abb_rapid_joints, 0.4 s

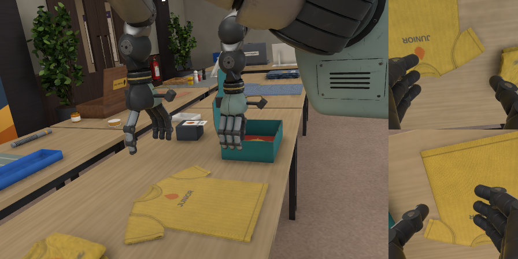R joints 106 22 -112 128 -69 2 96, 376 -74 177, 0 0 -100, -13 99 0, 59, tips 0 -42 145, 23 36 147, 0 35 147, -23 35 147. L joints 120 29 -123 109 -66 19 80, 503 160 242, -1 2 -100, -6 100 2, 94, tips 0 59 146, 23 -53 147, 0 -53 147, -23 -53 147. Torso joints 773. Base. Camera -31 655 480, 58 -76 -30, -80 -59 -9
T_ROB_R: MoveAbsJ [106.1,22.1,-111.6,127.6,-68.7,2.5,95.6], vmax, fine, tool0;
T_ROB_R: g_MoveTo 59.3;
T_ROB_R: Set_thumb [0.0,-42.4,145.1];
T_ROB_R: Set_index [23.0,36.0,146.5];
T_ROB_R: Set_middle [0.0,34.6,146.9];
T_ROB_R: Set_ring [-23.0,35.0,147.0];
T_ROB_L: MoveAbsJ [119.9,29.1,-122.8,109.3,-66.4,19.1,80.0], vmax, fine, tool0;
T_ROB_L: g_MoveTo 93.9;
T_ROB_L: Set_thumb [0.0,59.0,145.6];
T_ROB_L: Set_index [23.0,-52.6,146.9];
T_ROB_L: Set_middle [0.0,-52.6,146.9];
T_ROB_L: Set_ring [-23.0,-52.6,146.9];
Set_torso [773.3];
Set_base [0.0,0.0,0.0];

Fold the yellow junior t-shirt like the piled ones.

T_ROB_R: MoveAbsJ [101.7,7.3,-110.6,125.1,-68.8,-1.0,103.2], vmax, fine, tool0;
T_ROB_R: g_MoveTo 48.0;
T_ROB_R: Set_thumb [0.0,-34.0,145.1];
T_ROB_R: Set_index [23.0,31.5,146.5];
T_ROB_R: Set_middle [0.0,31.8,146.9];
T_ROB_R: Set_ring [-23.0,31.4,147.0];
T_ROB_L: MoveAbsJ [111.3,24.3,-126.5,97.9,-61.2,15.3,80.6], vmax, fine, tool0;
T_ROB_L: g_MoveTo 65.8;
T_ROB_L: Set_thumb [0.0,46.8,145.1];
T_ROB_L: Set_index [23.0,-34.5,146.9];
T_ROB_L: Set_middle [0.0,-34.5,146.9];
T_ROB_L: Set_ring [-23.0,-34.5,146.9];
Set_base [0.0,-0.1,0.0];
